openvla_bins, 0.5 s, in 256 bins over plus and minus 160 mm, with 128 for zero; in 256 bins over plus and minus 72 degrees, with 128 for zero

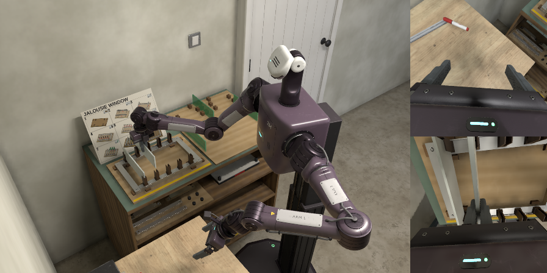R -309 62 1935, 1 78 63, 82 -37 43, 6. L -13 380 1373, -60 50 62, 26 -61 74, 110. Base. Camera 1425, -2 -78 -63

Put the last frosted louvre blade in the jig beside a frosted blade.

130 139 138 127 128 127 0 128 128 128 128 128 128 255 128 128 128
